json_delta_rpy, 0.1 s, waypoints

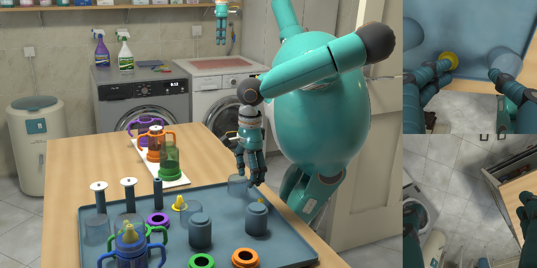R 336 -284 338, 0 0 -100, 0 100 0, 126, tips 0 -75 146, 12 74 147, -12 74 147. L 242 525 89, -1 1 -100, 45 -89 -1, 49, tips 0 34 145, 12 -33 147, -12 -32 146. Base. Camera 300 1451 580, 7 -93 -37, -100 -7 0

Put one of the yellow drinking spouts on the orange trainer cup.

{"right": {"position": {"x": -0.1, "y": -0.3, "z": 0.5}}, "left": {"position": {"x": -32.7, "y": 29.4, "z": -8.9}, "rotation": {"roll": -0.1, "pitch": 0.2, "yaw": 2.9}, "thumb": {"thumb_x": 0.0, "thumb_y": 0.2, "thumb_z": 0.0}, "index": {"index_x": 0.0, "index_y": 0.2, "index_z": 0.0}, "middle": {"middle_x": 0.0, "middle_y": -0.2, "middle_z": 0.0}}, "base": {"forward": 0.0, "left": -0.2, "turn_left": 0.0}}
